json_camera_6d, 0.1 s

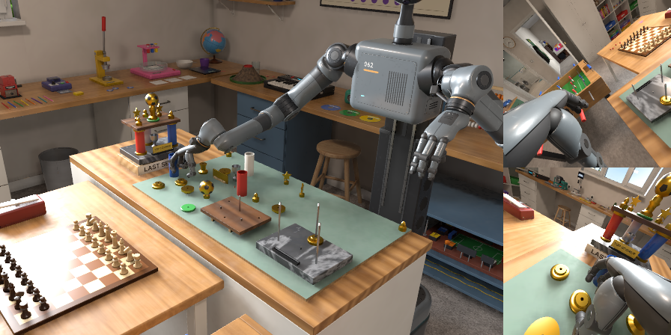R -265 25 1781, -17 97 19, -76 -26 60, 35, tips 17 11 113, 27 82 115, 6 44 75, -13 41 66. L 437 -8 1141, -2 91 41, 73 -26 63, 96, tips 17 13 122, 29 -106 123, 6 -107 125, -18 -107 121. Base. Camera 799, 2 -91 -40
{"right": {"position": [-0.265, 0.025, 1.781], "rotation": [-0.624, 0.044, -0.780, -0.762, -0.256, 0.595], "gripper": 0.035, "thumb": [0.017, 0.011, 0.113], "index": [0.027, 0.082, 0.115], "middle": [0.006, 0.044, 0.075], "ring": [-0.013, 0.041, 0.066]}, "left": {"position": [0.437, -0.008, 1.141], "rotation": [-0.679, -0.311, 0.665, 0.734, -0.262, 0.627], "gripper": 0.096, "thumb": [0.017, 0.013, 0.122], "index": [0.029, -0.106, 0.123], "middle": [0.006, -0.107, 0.125], "ring": [-0.018, -0.107, 0.121]}, "base": [0.000, 0.000, 0.000]}

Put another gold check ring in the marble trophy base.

{"right": {"position": [-0.266, 0.031, 1.784], "rotation": [-0.627, 0.043, -0.778, -0.759, -0.257, 0.598], "gripper": 0.035, "thumb": [0.017, 0.011, 0.113], "index": [0.027, 0.082, 0.114], "middle": [0.006, 0.044, 0.074], "ring": [-0.013, 0.041, 0.066]}, "left": {"position": [0.437, -0.008, 1.141], "rotation": [-0.679, -0.311, 0.665, 0.734, -0.261, 0.627], "gripper": 0.096, "thumb": [0.017, 0.013, 0.122], "index": [0.029, -0.106, 0.123], "middle": [0.006, -0.107, 0.125], "ring": [-0.018, -0.107, 0.121]}, "base": [0.000, 0.000, 0.000]}
